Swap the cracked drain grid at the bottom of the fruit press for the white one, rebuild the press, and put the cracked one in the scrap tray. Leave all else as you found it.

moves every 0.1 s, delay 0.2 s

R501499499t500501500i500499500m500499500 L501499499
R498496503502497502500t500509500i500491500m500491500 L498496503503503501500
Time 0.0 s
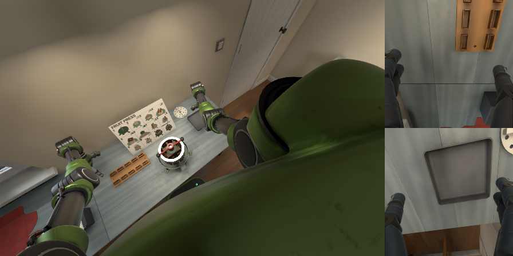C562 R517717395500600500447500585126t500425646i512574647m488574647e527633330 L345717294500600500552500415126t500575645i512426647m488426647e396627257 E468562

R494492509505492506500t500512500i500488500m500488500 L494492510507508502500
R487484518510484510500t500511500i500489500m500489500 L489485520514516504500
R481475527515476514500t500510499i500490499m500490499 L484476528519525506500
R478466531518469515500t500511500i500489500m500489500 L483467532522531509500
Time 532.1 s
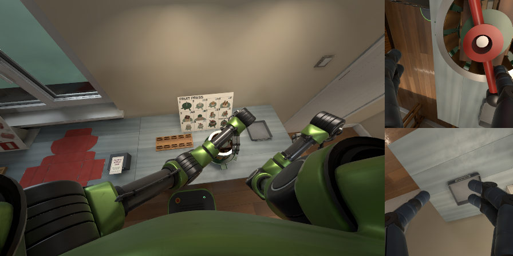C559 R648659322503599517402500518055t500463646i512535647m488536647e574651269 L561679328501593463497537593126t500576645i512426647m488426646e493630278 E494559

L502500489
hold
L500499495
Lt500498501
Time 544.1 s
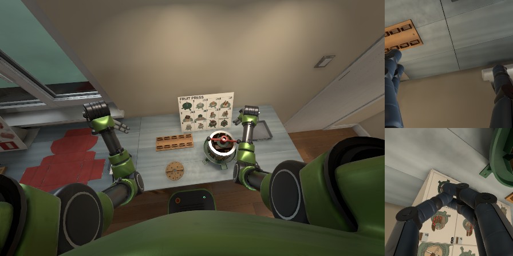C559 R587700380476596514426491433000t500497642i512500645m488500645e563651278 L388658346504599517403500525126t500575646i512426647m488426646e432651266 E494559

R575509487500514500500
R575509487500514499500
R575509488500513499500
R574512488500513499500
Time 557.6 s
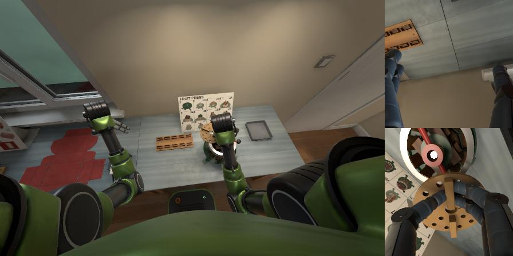C559 R542660338499600504452503413006t500490644i512513646m488513646e553656253 L389658346504599517403500525126t500575646i512426647m488426646e432651266 E494559

R575501524500515500500
R575502525500516500500
R575503525500516500500
R575504524500516500500
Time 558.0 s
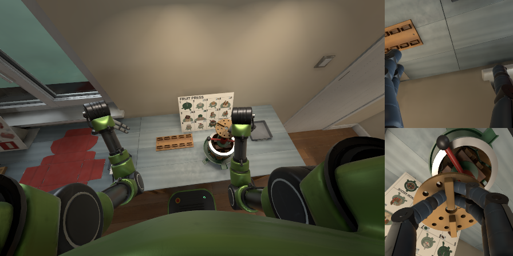C559 R565661345498600503439501421006t500490644i512513646m488513646e554655260 L389658346504599517403500525126t500575646i512426647m488426646e432651266 E494559

R576505523500516500500t500520490m500479490
R576506523500515501500
R574509523500515501500
R572513523500515501500
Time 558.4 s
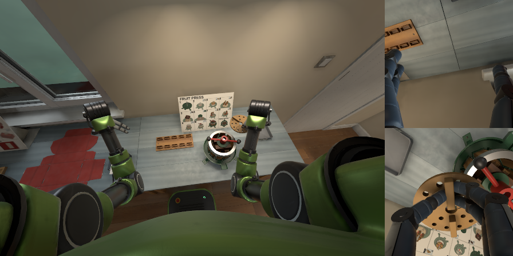C559 R588663352498600503426500432006t500490644i512513646m488513646e559653270 L388658346504599517403500525126t500575646i512426647m488426646e432651266 E494559

R568521524500514500500
R564530524500513500500
R559539523500512500500
R554547521500511500500
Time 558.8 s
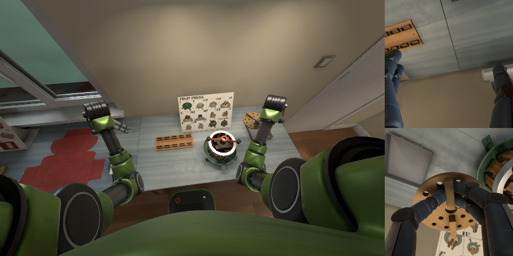C559 R610667360497600502417499445006t500490644i512513646m488513646e567650279 L388658346504599517403500525126t500575646i512426647m488426646e431651266 E494559

R548555519501509500500
R542561517501508500500
R538564516501507500500
R535566516501506500500
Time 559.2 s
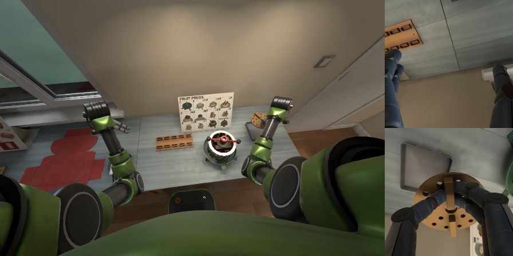C559 R627682366496600502411497454006t500490644i512513646m488513646e573647284 L388658346504599517403500525126t500575646i512426647m488426646e431651266 E494559

R533565514501505499500
R529564511501505499500
R521557506
R512548503
